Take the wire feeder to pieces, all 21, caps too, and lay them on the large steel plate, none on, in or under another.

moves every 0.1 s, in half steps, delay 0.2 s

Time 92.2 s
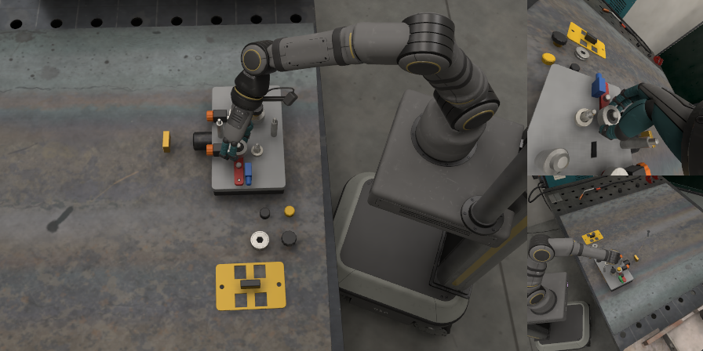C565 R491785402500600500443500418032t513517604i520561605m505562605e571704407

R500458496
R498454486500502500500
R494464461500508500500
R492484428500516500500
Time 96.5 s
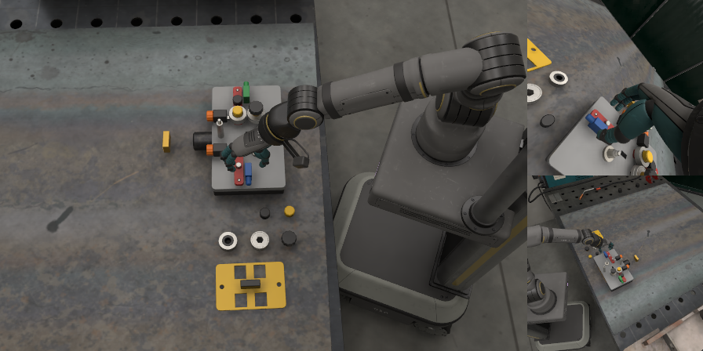C565 R496775387500600500400500497047t513509604i520569605m505569605e595698393

hold
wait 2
R499512503t500503500i500497500m500497500
R499526503t500509500i500492500m500492500
R499536503t500502500i500499500m500499500
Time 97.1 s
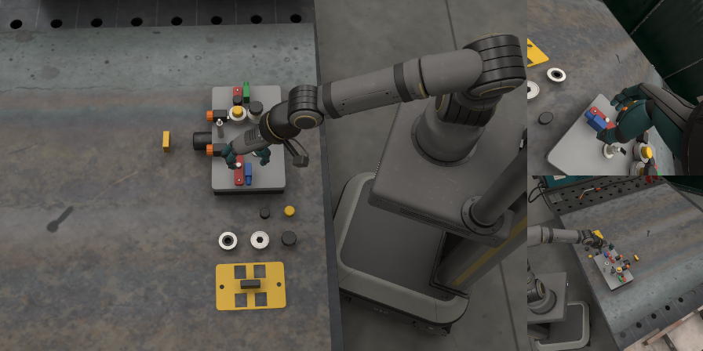C565 R496775388500600500400500498047t513509604i520569605m505569605e595698392

R500534500t500508499i500497500m500497499
R501530502t500502500i500497500m500497500
R501522502t500504500i500495500m500495500
R499512503t500503500i500495500
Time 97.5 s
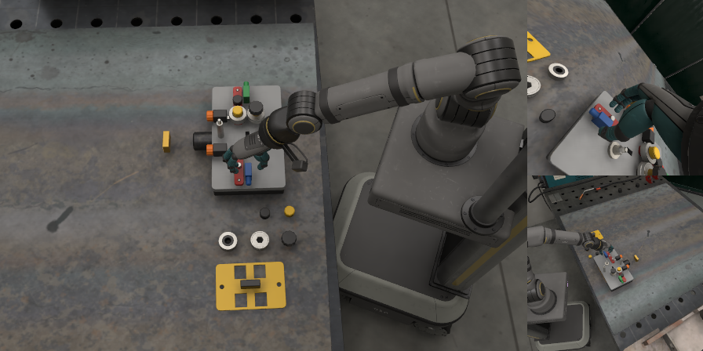C565 R496780388500600500400500498038t513514604i520565605m505565605e592699392

Rt500504500i500496500m500496500
Rt500502500i500499500m500499500
Rt501509498i499496499m500495499
Rt500499500i500499500m501500500
